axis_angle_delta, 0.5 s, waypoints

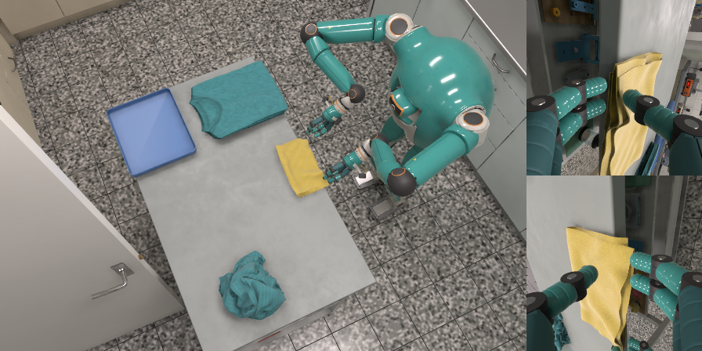R 465 -98 53, 70 0 -71, -71 0 -70, 30, tips 0 -24 145, 12 23 147, -12 23 147. L 487 90 14, 85 1 -53, 53 0 85, 15, tips 0 17 145, 12 -15 147, -12 -15 147. Base. Camera 1028 694 1794, -16 -37 -92, -91 42 -1

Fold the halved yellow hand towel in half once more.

right position: 0.0 0.0 0.0; gripper: 3.0; thumb: 0.0 0.0 0.0; index: 0.0 0.0 0.0; middle: 0.0 0.0 0.0
left position: -2.2 -0.7 2.7; rotation: -0.01 1.00 -0.05 12.3; gripper: 3.0; thumb: 0.0 0.8 0.0; index: 0.0 -0.8 0.0; middle: 0.0 -0.7 0.0
